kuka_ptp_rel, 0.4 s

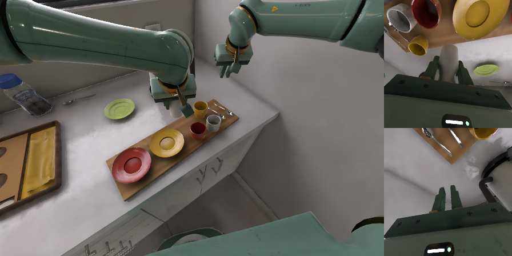R joints 118 40 -110 87 -117 82 -148, 634 -247 149, 37 -4 -93, 11 99 1, 14. L joints 121 5 -108 96 111 -85 115, 516 -34 135, 39 -1 -92, 1 100 0, 43. Torso joints 273. Base. Head -12 52. Camera 167 -16 450, 60 -13 -79, -21 -98 0

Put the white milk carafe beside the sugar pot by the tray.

R: PTP_REL {A1 0.73, A2 0.60, A3 -0.36, A4 3.65, A5 -1.66, A6 1.24, A7 4.77}
R: GRIP(29.0)
L: PTP_REL {A1 2.98, A2 9.74, A3 -0.48, A4 9.92, A5 -0.17, A6 -0.12, A7 -0.22}
L: GRIP(32.5)
